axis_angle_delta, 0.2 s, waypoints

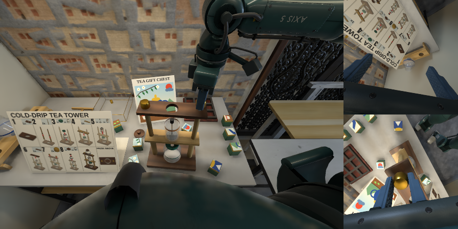R 358 -177 392, 0 0 -100, -82 58 0, 29. L 385 398 415, 43 19 -88, -42 91 -1, 107. Base. Head -15 48. Camera 105 -20 653, 65 -17 -74, -26 -97 0

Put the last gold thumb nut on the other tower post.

right position: 0.0 -0.1 -0.3; gripper: 1.8
left position: 0.0 0.0 0.0
base: 0.0 0.0 0.0
head: -0.1 -0.1
